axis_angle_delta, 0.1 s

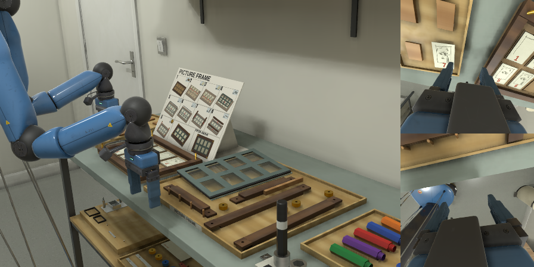R 442 -394 941, 0 0 -100, 36 -93 0, 94. L 379 300 919, 0 -1 -100, 49 -87 1, 64. Base. Camera 365 -1520 1470, 19 93 -31, 97 -22 -5

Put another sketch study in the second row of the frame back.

right position: 0.0 0.0 0.0
left position: -1.8 4.1 -0.6; rotation: 0.29 0.16 0.94 2.1
base: 0.0 0.0 0.0
